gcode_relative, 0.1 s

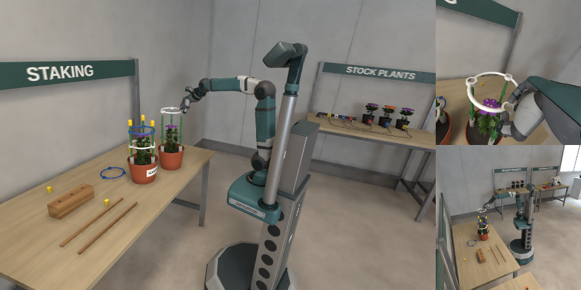R 609 -8 1088, 21 35 -91, 84 -54 -1, 7, tips 18 28 107, 18 63 108, 6 37 73. Base. Camera -307 1033 1461, 49 -79 -38, -83 -55 9

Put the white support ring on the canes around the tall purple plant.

G91 G1 X-0.2 Y0.1 Z-9.9 A0.0 B0.0 C0.0 S0.0
